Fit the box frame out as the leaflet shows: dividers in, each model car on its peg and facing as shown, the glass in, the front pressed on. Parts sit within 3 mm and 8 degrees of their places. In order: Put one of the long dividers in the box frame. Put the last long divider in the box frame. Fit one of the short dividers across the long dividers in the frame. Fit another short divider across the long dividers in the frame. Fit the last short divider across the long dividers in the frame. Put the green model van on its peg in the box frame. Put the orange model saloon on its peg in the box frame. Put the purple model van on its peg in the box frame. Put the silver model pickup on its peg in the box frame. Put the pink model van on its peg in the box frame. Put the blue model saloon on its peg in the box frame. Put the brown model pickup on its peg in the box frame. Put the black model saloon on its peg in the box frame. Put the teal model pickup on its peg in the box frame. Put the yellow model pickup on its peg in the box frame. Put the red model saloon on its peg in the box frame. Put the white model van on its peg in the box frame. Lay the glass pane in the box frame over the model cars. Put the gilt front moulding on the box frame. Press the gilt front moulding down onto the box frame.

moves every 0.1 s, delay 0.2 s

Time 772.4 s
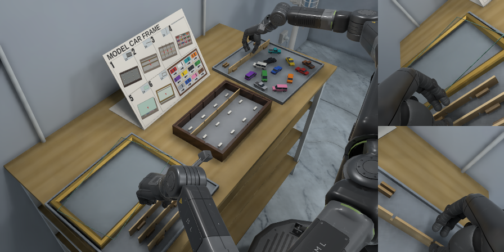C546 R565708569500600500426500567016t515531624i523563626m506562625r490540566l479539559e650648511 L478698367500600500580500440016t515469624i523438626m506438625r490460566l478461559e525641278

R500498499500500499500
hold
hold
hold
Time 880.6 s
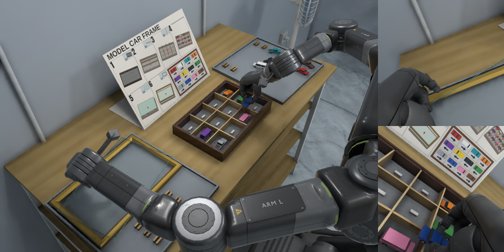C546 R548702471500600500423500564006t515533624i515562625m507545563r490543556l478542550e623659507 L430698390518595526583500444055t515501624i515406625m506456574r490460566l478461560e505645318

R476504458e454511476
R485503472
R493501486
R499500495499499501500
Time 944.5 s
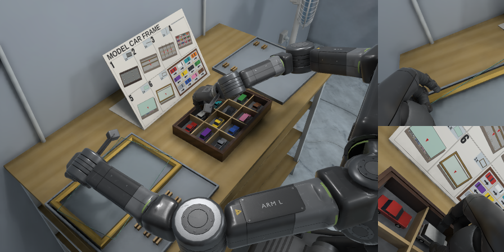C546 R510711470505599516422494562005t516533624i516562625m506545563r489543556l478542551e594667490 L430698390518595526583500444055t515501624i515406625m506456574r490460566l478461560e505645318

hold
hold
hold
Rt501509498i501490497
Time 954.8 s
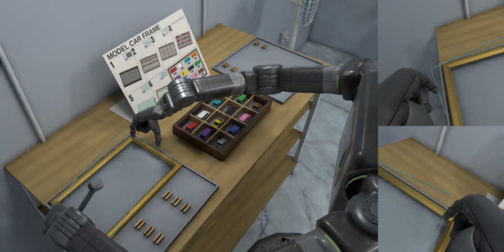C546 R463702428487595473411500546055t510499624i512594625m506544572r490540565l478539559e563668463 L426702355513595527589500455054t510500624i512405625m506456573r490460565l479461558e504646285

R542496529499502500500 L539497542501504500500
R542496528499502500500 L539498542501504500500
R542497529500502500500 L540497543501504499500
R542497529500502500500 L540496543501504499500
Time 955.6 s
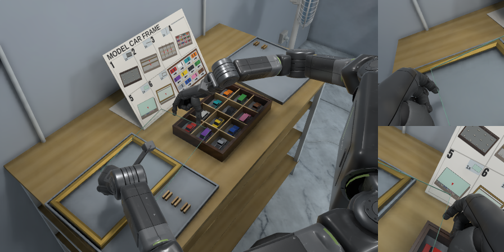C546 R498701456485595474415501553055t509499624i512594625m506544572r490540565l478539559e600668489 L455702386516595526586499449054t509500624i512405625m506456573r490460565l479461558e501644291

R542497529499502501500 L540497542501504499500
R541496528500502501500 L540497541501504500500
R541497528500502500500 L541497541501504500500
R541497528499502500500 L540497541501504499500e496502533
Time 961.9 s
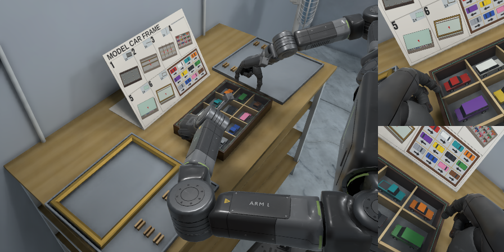C546 R553701500497600496421500561054t515500624i515594625m506544574r490540566l479539560e651637494 L505707437519595524579500438055t515501624i515405625m506456574r490460566l478461559e501651332

hold
Lt500499500
L499500497
hold
Lt499499500
hold
L500500499500500500500t498499500
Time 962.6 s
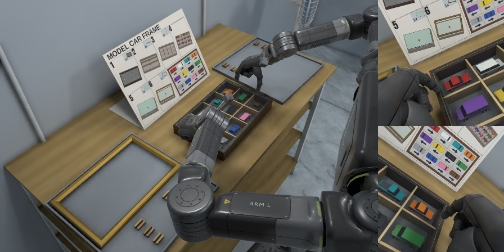C546 R553701500497600496421500561054t515500624i515594625m506544574r490540566l479539560e651637494 L505707437519595524579500439055t516501624i515405625m506456574r490460566l478461559e501652332

hold
R498499497 L500498499
R492498491 L499493498t497499500
R482498483501500500500 L496487495
R468498472502500499500 L485483486499500502500t500501500
R456499462502499498500e448546506 L473485476497500503500t501501500e494483481
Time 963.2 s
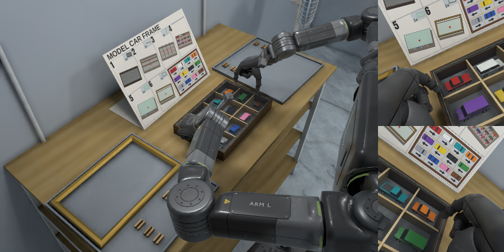C546 R550701497497600496421500562054t515500624i515594625m506544574r490540566l479539560e648641495 L504705436519595524579500439054t514500624i515405625m506456574r490460566l478461559e500650331

R449498455503499498500 L459490465495500504500e494482473
R448498453503500498500 L452495459494500504500t501500500e495485469
R448499453503500498500 L449498456493500504500e497489468
R449499454503500498500 L449499455493500505500e498490470
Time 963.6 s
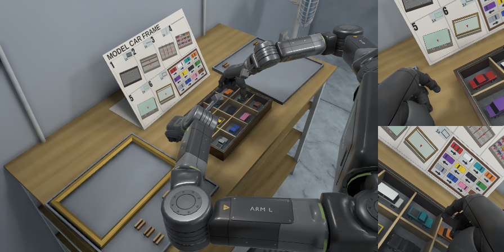C546 R531701481500600499421500561054t515500624i515594625m506544574r490540566l479539560e624659496 L490701424514597519579501439055t514501624i515405625m506456574r490460566l478461559e498644321

R450498455503500498500 L450498456494500505500e499490473
R450498454503500498500 L450498456494499505500
R450498454503499498500 L450498456494499505500
R449499454503499499500 L450499456493500505500
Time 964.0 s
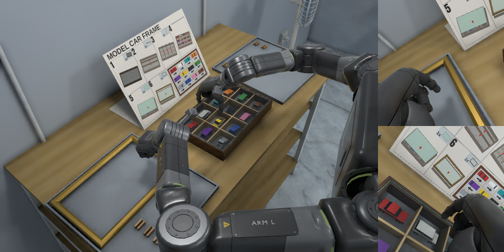C546 R510701463503600503421501561054t515500624i515594625m506544574r490540566l479539560e595669487 L469701407507599510579500439055t515501624i515405625m506456574r490460566l478461559e498641309

R449499454503500499500e441498460 L449499456493500505500e502494484
R450499455503500499500 L450498457494500505500e502494487
R450498455503500499500 L449497457494500506500
R450500455502499499500 L450499456493499506500
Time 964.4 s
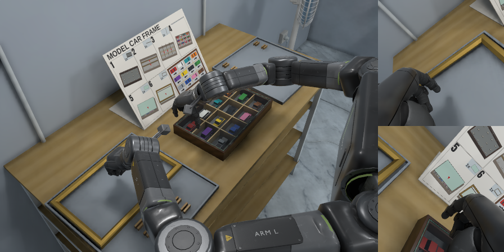C546 R492701447505600506421500561054t515500624i515594625m506544574r490540566l479539560e577670476 L450702391502600502579500439055t515501624i515405625m506456574r490460566l478461559e498639303

R450501456502499499500 L451502457493499505500
R454506460502500499500 L454506460494500505500
R465514469502500500500 L465514470495500504500
R478521480e485493468 L478521481497500503500e499510508
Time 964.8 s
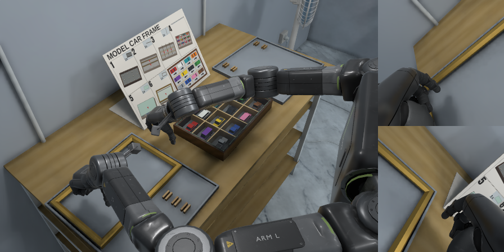C546 R470702428509599510420501560054t515500624i515594625m506544574r490540566l479539560e553664449 L427703371494600492580500439055t515501624i515405625m506456574r490460566l478461559e499640301

R491520493e494496487 L491520492
R498514500500500501500e498498496 L498513498
R501507501e499500499 L502506501
hold
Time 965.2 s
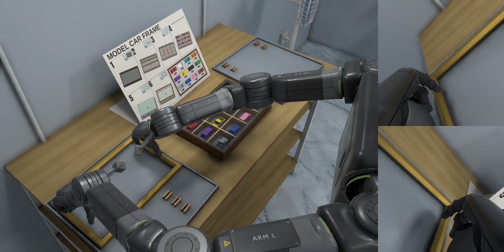C546 R464710422509599511420500560054t515500624i515594625m506544574r490540566l479539560e550662441 L421710366492599489579500439055t515501624i515405625m506456574r490460566l478461559e499643303

R501499500
hold
hold
hold
R502499501 L502499501
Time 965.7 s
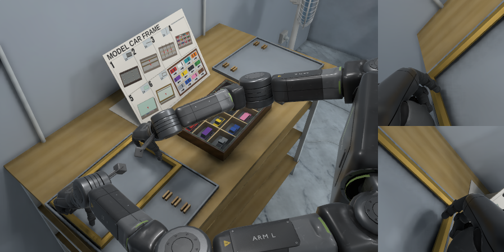C546 R464710422508599511420500560054t515500624i515594625m506544574r490540566l479539560e550662441 L421711366492599489580500439055t515501624i515405625m506456574r490460566l478461559e499644303

L502498502
L503498503
hold
L502498501
hold
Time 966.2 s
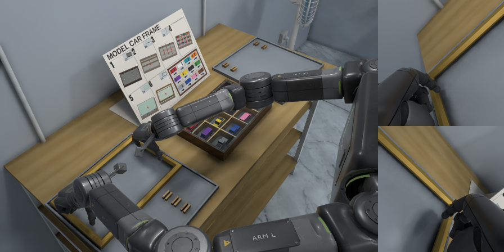C546 R464710422508599511420500560054t515500624i515594625m506544574r490540566l479539560e550662441 L421711367492599489580500439055t515501624i515405625m506456574r490460566l478461559e498644303

hold
R501505500 L501504500
R502510501e500501498 L502510500
R502513501e500500499 L502513500
R501510502e499498500 L501511499
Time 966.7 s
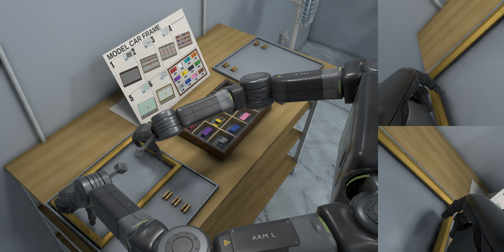C546 R464713422509599511420500560054t515500624i515594625m506544574r490540566l479539560e550663441 L421713367492599489580500439055t515501624i515405625m506456574r490460566l478461559e499645303

R503506503 L500506498
R505501504 L498501496500500501500
R506499506 L497498495
R505498506 L497498495
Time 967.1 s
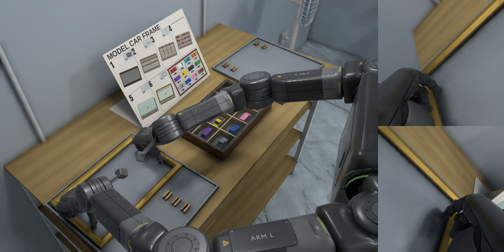C546 R464716423508599511420500560054t515500624i515594625m506544574r490540566l479539560e550663442 L421716366492599489580500439055t515501624i515405625m506456574r490460566l478461559e499647304

R504496504 L499496496
R503494504 L500493497i499500500
R502490503t496499501 L500489497t497500500
R502487503 L500486498i498500500
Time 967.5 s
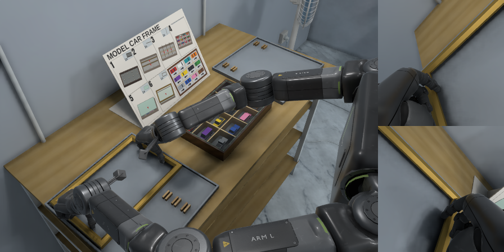C546 R465715424508599511420500560054t518500624i516594626m506544574r490540566l479539560e551663444 L420715365491599490579501439055t517501624i516406626m506456574r490460566l478461559e499646303

R503490503t495499500i498501499 L500489498t496500500
Rt496499500i498499500 Li497500500
Rt497499499i499499500m500500499l500500499 Lt495500500
Rt497500499r500500499 Li497500499
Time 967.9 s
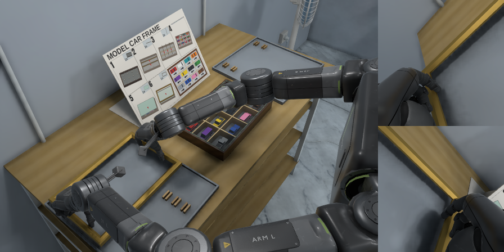C546 R465712424508599511420500560054t518499625i516594625m506544574r490540566l479539560e551662445 L420712365491599490579501439055t517501625i516406626m506456574r490460566l478461559e499645303

Lt498499500i499500500m500500499
R502495503m500500499 L500495497r500500499
R502489503t497501500 L500489497m500500498l501500499
R504481504 L502480498
R508474506 L505472501
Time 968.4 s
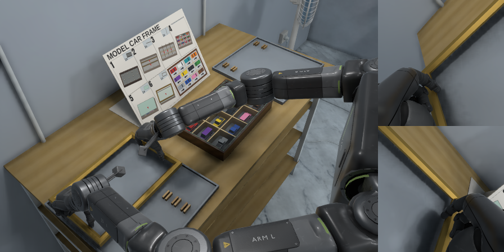C546 R465711424508599511420500560054t518500624i516593626m506544573r490540565l479539559e550661445 L420712365491599490579501439054t517500625i516406626m506456574r490460566l478461559e499644302

R517473512 L514472507
R529480520e514496532 L527479515e501484493
R538489527e522501540 L537488521
R544495531e528504543 L542494525
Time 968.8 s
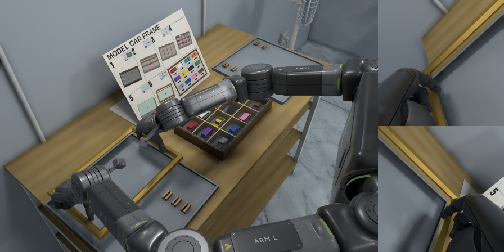C546 R469702426508599511420500560054t518500624i516594626m506544573r490540565l479539559e553659453 L424703367491599490579501439054t517500625i516406626m506456572r490460565l479461558e499639299

R546499532 L543498527
R546499533 L543499528
R544499533 L542499529
R545500534 L542499530
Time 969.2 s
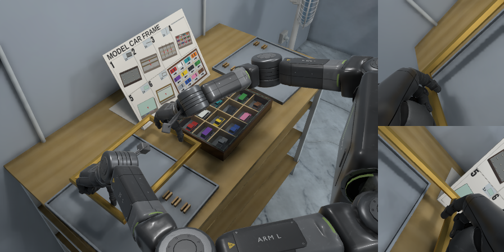C546 R483701436507599511420499560054t518500624i517594626m506544573r490540565l479539559e562660466 L438701377491599490579501439054t517500625i516406626m506456572r490460565l479461558e499637299

R544499535500501499500e540499534 L542499530e497497519
R544499536e543496532 L542499531
R543499536e545494530 L541498531499500500500
R543499536 L540499531
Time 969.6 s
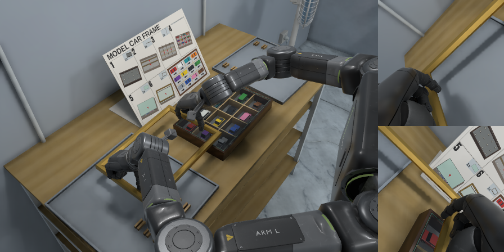C546 R502701450508599511420500560054t518500624i517593626m506544573r490540565l479539559e581661483 L457701391491599490579501439054t517500625i516406626m506456572r490460565l479461558e498636306

R542499536 L539500532
R541499537 L538499533
R540499538 L537499533
R540499538 L537499534e504500540
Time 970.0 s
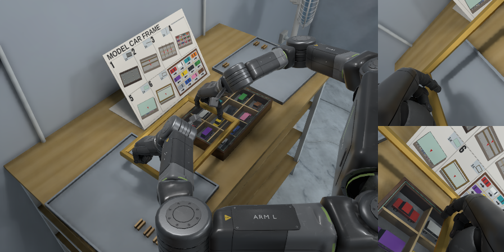C546 R516701462508599511420500560054t518500624i517593626m506544573r490540565l479539559e595660490 L471701402491599489579500439054t518500625i516406626m506456572r490460565l479461558e497637314

R540499538 L537499534499499500500e506499542
R539499539 L536498535e508500542
R539499540 L535499536e510503542
R538498540 L534499536e513503543
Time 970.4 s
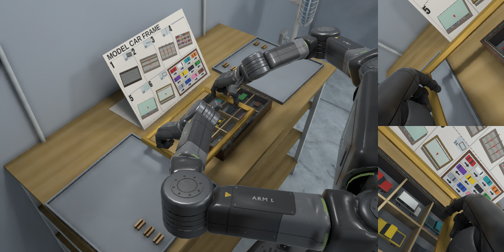C546 R531701476508599510420500560054t518500624i517593626m506544573r490540565l479539559e616655497 L486701417492599489579500439054t518500625i516406626m506456572r490460565l479461558e499637329

R535500539 L532501534e515504541
R532504536 L530505532e517506539
R526508529 L523509524e515510530
R517509518 L513510514e510513518
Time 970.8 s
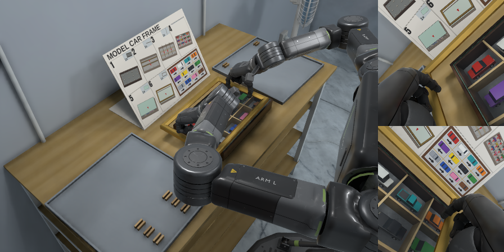C546 R546701492508599510420500560054t518500624i517593626m506544573r490540565l479539559e636646498 L500701432492599489579500439054t518500625i517406626m506456572r490460565l479461558e503638346

R508507509 L504508505e505511507
hold
hold
hold
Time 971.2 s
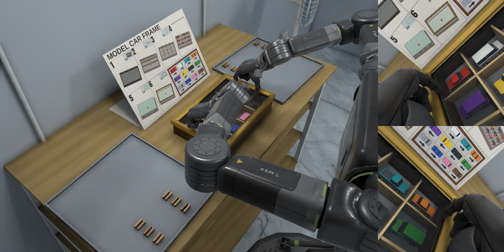C546 R552705499508599510420500560054t518500624i517593626m506544573r490540565l479539559e644642496 L507705440492599489579499439054t518500625i516406626m506456572r490460565l479461558e508643354

hold
R503500500 L499499497500500501500e500504499
R504501499500502500500 L498500497500501501500e500509499
R503502499 L498502496e500510498
R502502500 L498502497e501510499
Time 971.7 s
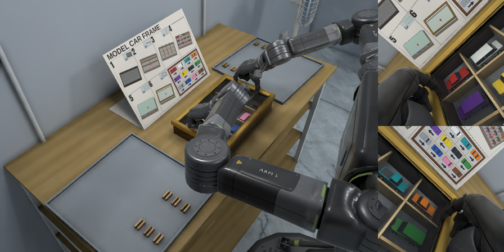C546 R553705499508599510420500560054t518500624i517593626m506544573r490540565l479539559e645642496 L507705440491599489579500438054t518500625i516406626m506456572r490460565l479461558e508644354

R502502501 L498502497e501510500
R502502501 L499502497e501511499
R501501500 L500501498e502510501
R499500498 L500500500e503509502
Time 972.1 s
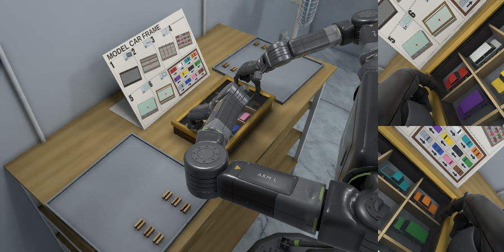C546 R553706499508599510421500561054t518500624i517593626m506544573r490540565l479539559e645642496 L507707440491599489578500438054t518500625i516406626m506456572r490460565l479461558e508647353

R499499497 L501499501e504507505
R498498496i499500500 L502498501e503503505
R498498496 L503498502r500499499
R497497496 L503498502
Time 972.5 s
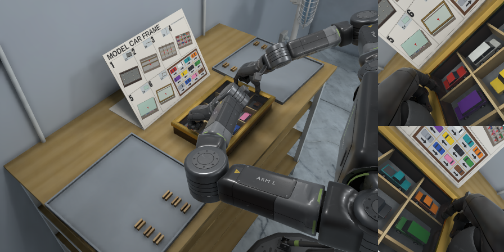C546 R553707498508599510421500561053t517500624i516593625m506544573r490540565l479539559e644643496 L507707440491599489579500438054t516500625i515406626m506456572r490460565l479461558e509651354

R498494497499500501500t499499500i499501500m500500502r500500501l500500501 L503496502502500499500r500500499
R498492499498499502500i500501500 L502493500504499497500t500501500m500500502r500500502l500500501
R500490501496499503500 L500491498505499496500t500499500i500499500m500500501r500500501
R502489501495500504500 L499490497505500496500
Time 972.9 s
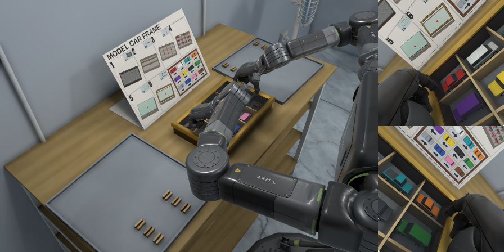C546 R552706498508599509421500562054t515500624i515594625m506544574r490540565l478539559e643643496 L508706442492599490579500438054t515500625i515406626m506456572r490460564l479461558e509651354

R502491500 L499492497t500499500m500500499r500500499l500500499
L500496498502500499500
hold
R501499500
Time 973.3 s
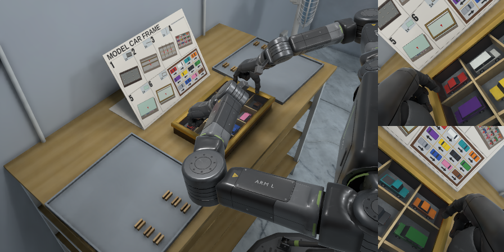C546 R552703498504600504421500561055t515499624i515594626m506544575r490540566l478539560e646641496 L508704441496600495579500439054t515499625i515405626m506456573r490459565l479461559e508651351

hold
R501499499
hold
R500499497 L500499497
